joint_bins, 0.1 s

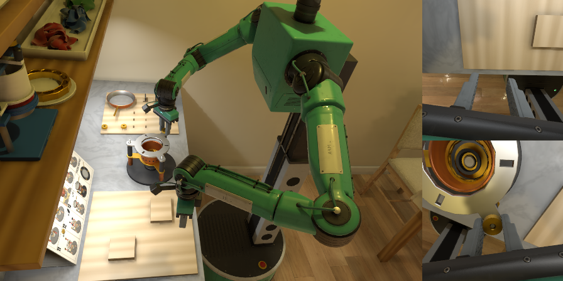R joints 42 26 -68 105 48 -97 30, 481 -72 156, 0 0 -100, 60 -80 0, 26. L joints 29 71 -51 116 66 -80 30, 445 409 201, 0 0 -100, -17 -99 0, 42. Torso joints 901. Base. Camera 562 965 1015, -21 -73 -65, -98 15 14

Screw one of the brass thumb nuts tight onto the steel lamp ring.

121 125 137 128 122 123 163 50 128 128 128 128 128 128 128 97 128 128 128 128
